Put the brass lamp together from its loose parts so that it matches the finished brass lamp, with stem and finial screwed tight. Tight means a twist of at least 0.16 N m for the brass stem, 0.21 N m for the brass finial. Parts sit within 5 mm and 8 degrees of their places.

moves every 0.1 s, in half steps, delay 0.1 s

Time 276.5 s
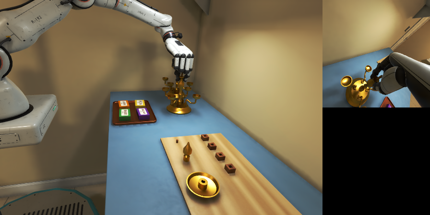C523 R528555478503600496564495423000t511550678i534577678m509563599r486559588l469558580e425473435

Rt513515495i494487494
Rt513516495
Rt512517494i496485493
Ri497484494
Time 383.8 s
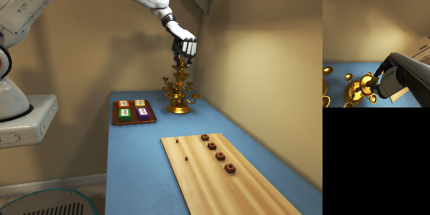C523 R527537478501600499589499454013t521542676i522588678m509563598r486559588l469558580e417458424

hold
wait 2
Rm500499502r500500501
Rt500501500i500501500m500498506r500498504l500500502
Rr500498505
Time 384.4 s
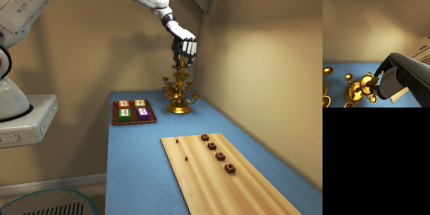C523 R527537479501600499589499454017t521539677i522592678m509562601r486558590l469557580e417458424

Rt500504500i500498500m500500504r500499504l501498504
Rt500506500i500496500
hold
Rt500499500i500496500
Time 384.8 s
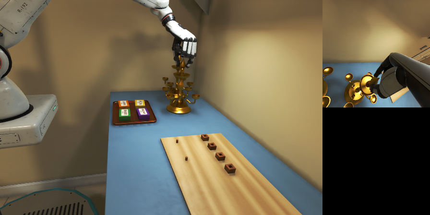C523 R527537479501600499589499454012t521543677i522590678m509562605r486557594l470556584e417458424

Rt500502499i499500500
Rt500508498i500495499m500500499r500500499l500500499
Rt501514497i501490497m500500495r500500496l500500496
Rt501517496i502486496l501501496
Rm500500495r500500496l501501496
Rt501516496m500500496r500500496l501501497
